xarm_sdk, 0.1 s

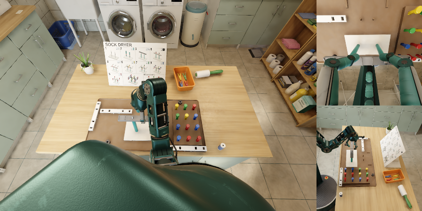R 293 344 1067, -2 -3 -100, 20 -98 2, 57, tips 0 -37 153, 32 19 153, -32 18 152. Base. Head 43 57. Camera 81 49 1683, 40 38 -83, 69 -73 0
arm.set_servo_cartesian([293.4, 344.4, 1067.5, 178.7, 1.3, 11.7])
arm.set_gripper_position(330)
arm.move_thumb(0.0, -36.8, 152.8)
arm.move_index(32.4, 18.7, 152.7)
arm.move_middle(-31.7, 18.3, 152.5)
base.move(0.0, 0.0, 0.0)
head.move(43.5, 56.6)

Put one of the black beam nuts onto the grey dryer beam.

arm.set_servo_cartesian([330.1, 340.8, 1090.3, 178.7, 1.3, 4.6])
arm.set_gripper_position(247)
arm.move_thumb(0.0, -30.8, 152.9)
arm.move_index(27.2, 15.4, 152.7)
arm.move_middle(-26.1, 15.7, 152.5)
base.move(0.2, 0.0, 0.0)
head.move(43.3, 56.6)
